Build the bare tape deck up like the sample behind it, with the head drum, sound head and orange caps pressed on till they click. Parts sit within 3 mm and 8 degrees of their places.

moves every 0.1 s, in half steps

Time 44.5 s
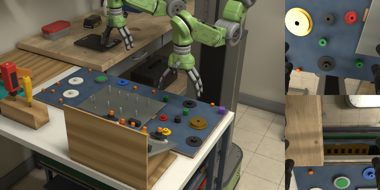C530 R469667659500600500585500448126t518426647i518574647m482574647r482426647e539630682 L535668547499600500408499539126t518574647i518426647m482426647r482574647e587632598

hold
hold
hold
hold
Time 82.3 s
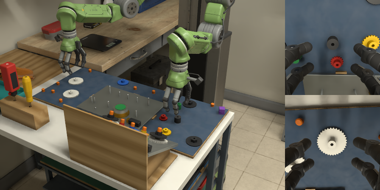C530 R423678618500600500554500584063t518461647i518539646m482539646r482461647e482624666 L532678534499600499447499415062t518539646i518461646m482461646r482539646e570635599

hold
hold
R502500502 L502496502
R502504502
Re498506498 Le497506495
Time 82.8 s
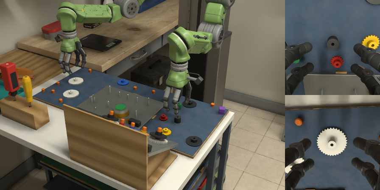C530 R423679618500600500554500584063t518461647i518539646m482539646r482461647e482624666 L532678534499600499447499415062t518539646i518461646m482461646r482539646e570635599

Re498510498 Le497512495
Re498512498 Le497514493
R502496500e496512497 Le495514493
Re496514497 Le495516493
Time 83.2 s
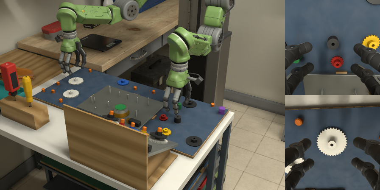C530 R423679618500600500554500584063t518461647i518539646m482539646r482461647e482627666 L532678534499600499447499415062t518539646i518461646m482461646r482539646e570638598

Re496514497 Le495518491
Re495514495 Le495518491
Re495514495 Le495516491
Re495512495 Le495514491
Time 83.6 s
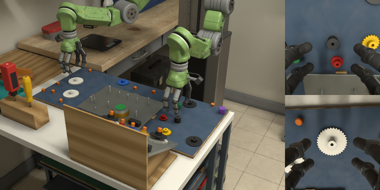C530 R423679617500600500554500584063t518461647i518539646m482539646r482461647e481630666 L532678534499600499447499415062t518539646i518461646m482461646r482539646e569642597

Re495512495 L502500500e495512491
Re495512495 Le495508495
L502500502
hold
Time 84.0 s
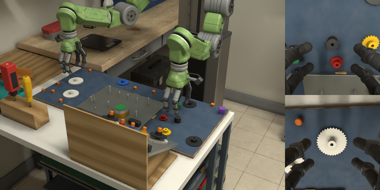C530 R423679618500600500554500584063t518461647i518539646m482539646r482461647e481632666 L532678534499600499447499415062t518539646i518461646m482461646r482539646e568644596

hold
R502500502
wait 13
Lt500501501i500499501m500499501r500501501
Lt500508503i500492502m500492502r500508502
Lt500520503i500480502m500480502r500520503
Lt500527501i500471500m500473500r500526501
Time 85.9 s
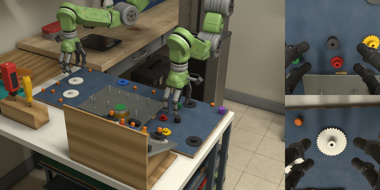C530 R423679618500600500554500584063t518461647i518539646m482539646r482461647e481632666 L532678534499600499447499415079t518548649i518453649m482453649r482547648e568644596

Lt500525498i500473498m500473498r500527498
hold
Lt500508498
Lt500503499
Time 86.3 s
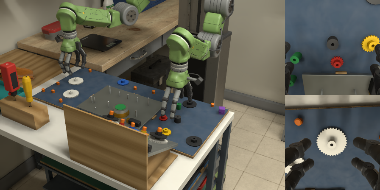C530 R423679618500600500554500584063t518461647i518539646m482539646r482461647e481632666 L532678534499600499447499415126t518573647i518427647m482427647r482573647e568644596

hold
Rt500499500i500501500m500501500r500499500
Rt500492502i500508502m500508502r500492502
Rt500481503i500520503m500520503r500480503
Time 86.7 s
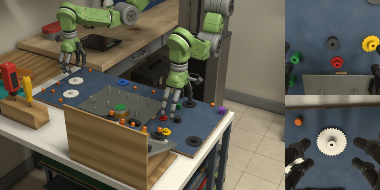C530 R423679618500600500554500584067t518459647i518541647m482541647r482459647e481632666 L532678534499600499447499415126t518575646i518427647m482427647r482574647e568644596

Rt500470501i500526501m500526501r500474501
Rt500474498i500526498m500526498r500474498
Rt500486498i500517497m500517497r500483497
Rt500493498
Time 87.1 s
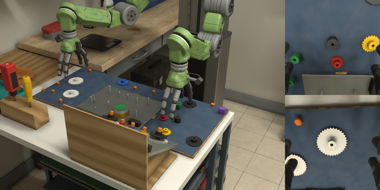C530 R423679618500600500554500584126t518428647i518571647m482571647r482429648e481632666 L532678534499600499447499415126t518575646i518427647m482427647r482574647e568644596

hold
Rt500498499
Rt500501500 Lt500495500i500504500m500504500r500495500
L502502502t500489500i500510500m500510500r500490500
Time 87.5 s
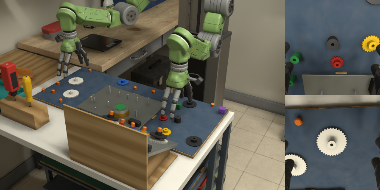C530 R423679618500600500554500584126t518425647i518573647m482573647r482426647e481632666 L532678534499600499447499415126t518573647i518427647m482428647r482573647e568644596

L500506502t500488500i500512500m500511500r500488500
L500510502t500490500i500511500m500511500r500489500
L498512502t500493500i500511500m500511500r500489500
L498512502t500494500i500511500m500511500r500489500
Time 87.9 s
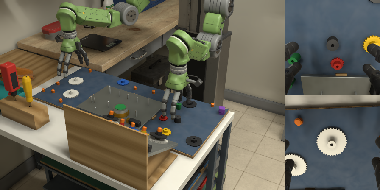C530 R423679618500600500554500584126t518426647i518573647m482573647r482426647e481632666 L531681534499600499447499415101t518559647i518442647m482442647r482558647e569644597

L500512502t500495500i500511500m500511500r500489500
L500512502t500494500i500511500m500511500r500489500
L501512504t500493500i500511500m500511500r500489500
L501508504t500492500i500511500m500511500r500489500
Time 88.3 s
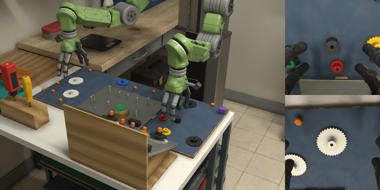C530 R423679618500600500554500584126t518426647i518573647m482573647r482426647e481632666 L531684534499600499447499415080t518552647i518455647m482455647r482545647e569645598

L502504502t500491500i500512500m500511500r500488500
Lt500491500i500512500m500512500r500488500
Lt500491500i500511500m500511500r500489500
Lt500490500i500506500m500506500r500495500
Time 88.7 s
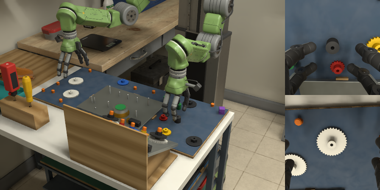C530 R423679618500600500554500584126t518426647i518573647m482573647r482426647e481632666 L531685534499600499447499415056t518541647i518469647m482468647r482531647e569645598

Lt500488500i500504500m500505500r500496500
Lt500499499i500503499m500503499r500497499
Lt500493498i500514496m500514496r500486496
L500500502500498498500t500497500i500501500m500501500r500499500
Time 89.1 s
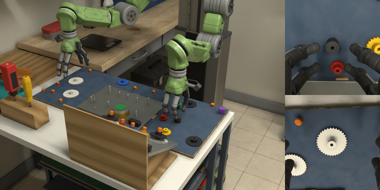C530 R423679618500600500554500584126t518426647i518573647m482573647r482426647e481632666 L531685534499600499447499415042t518533646i518475646m482475646r482525646e569645598

L495504503500488498500
L489510504500480500500t500500501i500496501m500497501r500503501
L489518504500476500500t500498500i500497500m500497500r500503500
L493522505498476500500i500498500m500498500
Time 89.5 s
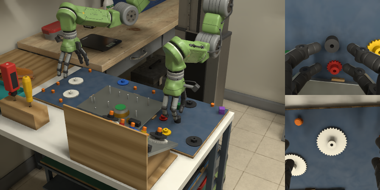C530 R423679618500600500554500584126t518426647i518573647m482573647r482426647e481632666 L529686534500600499456499410038t518529647i518475646m482475646r482525646e568645598

L497522504498486500500
L500518502
L502510500
hold
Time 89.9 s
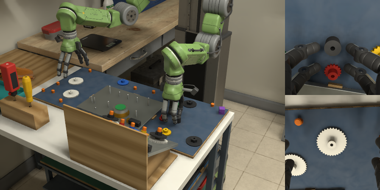C530 R423679618500600500554500584126t518426647i518573647m482573647r482426647e481632666 L528691535500600499464499407038t518527646i518473646m482473647r482527646e568645599

hold
hold
Lt500495500i500505500m500505500r500495500
Lt500489500i500511500m500511500r500490500
Lt500492500i500508500m500508500r500492500
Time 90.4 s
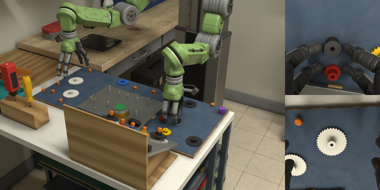C530 R423679618500600500554500584126t518426647i518573647m482573647r482426647e481632666 L529691535500600499464499407029t518522646i518477647m482477647r482523646e569645599

Lt500493498i500510497m500511497r500490497
Lt500485494i500523490m500523490r500478491
Lt500476489i500535482m500533482r500467483
Lt500475487i500535481m500528483r500472484
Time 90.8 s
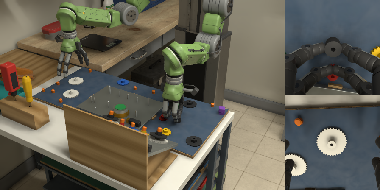C530 R423679618500600500554500584126t518426647i518573647m482573647r482426647e481632666 L529691535500600499464499407018t518517646i518484645m482495641r482506641e569645599

Lt500474487i500535481m500522487r500477487
Li500534482m500521488r500479488
Lt500475488m500521489r500479489
Lt500476489i500533483m500520489r500480489
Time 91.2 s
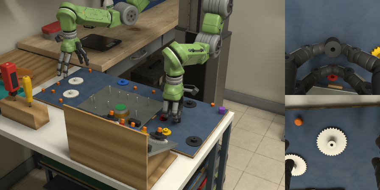C530 R423679618500600500554500584126t518426647i518573647m482573647r482426647e481632666 L529691535500600499464499407017t518517645i518483645m482495641r482506641e569645599

L502494502t500477489m500519489r500481489
L502488502t500478490i500531485m500518490r500482490
L502478502t500479491i500530486m500516491r500483491
L500466502t500480492i500529487m500515492r500484492
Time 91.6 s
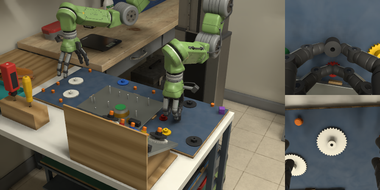C530 R423679618500600500554500584126t518426647i518573647m482573647r482426647e481632666 L529689535500600499464499407018t518517646i518483646m482495642r482506642e568645599

L495454503500504500500t500481492i500528487r500485493
L489446506500512500500t500482492i500527488m500513493r500486493
L471454515502520500500t500483493i500525489m500511494r500489494
L447474526502528500500t500485494i500523491m500509496r500490496
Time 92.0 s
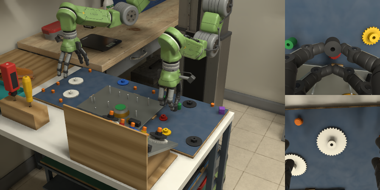C530 R423679618500600500554500584126t518426647i518573647m482573647r482426647e481632666 L524678537500600499454499411018t518517646i518483646m482495642r482506642e566643597

L432490531500532500500t500486494i500521491m500508496r500492496
L426496532500532500500i500520492m500507497
L426496532500530500500t500487495i500519492r500493497
L427496535500530500500m500506497r500494497
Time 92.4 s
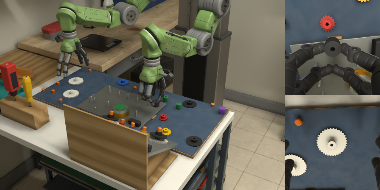C530 R423679618500600500554500584126t518426647i518573647m482573647r482426647e481632666 L507678544500600499434500425018t518517646i518483646m482495642r482506642e558641597

L427498537500532500500t500488495i500519493
L427498539502532502500i500518493
L425500536502532502500m500505497r500495497
L423500534500532502500
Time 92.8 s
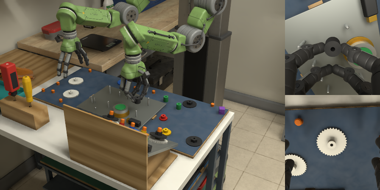C530 R423679618500600500554500584126t518426647i518573647m482573647r482426647e481632666 L490678552501600500417500444019t518517646i518483646m482494642r482507642e549637597

L423500534500532502500
L427498535500530502500t500487494i500519492m500507497r500493497
L428496533500530502500t500486495i500520492m500508497r500492497
L428494533500532502500t500485494i500521491m500509496r500491496
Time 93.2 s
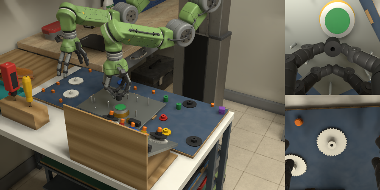C530 R423679618500600500554500584126t518426647i518573647m482573647r482426647e481633666 L472678559501600500406501465018t518517646i518483646m482495642r482506642e539631598

L430494533500532502500i500522491
L432494533500530502500t500486494i500521491
L434494530499526504500i500520492m500507497r500493497
L439498528499520504500
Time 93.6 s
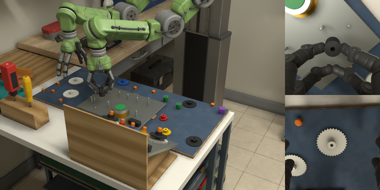C530 R423679618500600500554500584126t518426647i518573647m482573647r482426647e481633666 L457678566501600500401500486018t518517646i518483646m482495642r482506642e528622599

L447502524500512502500t500487495i500519493m500506497r500494497
L456506519
L469508513i500518493
L482506509r500494498
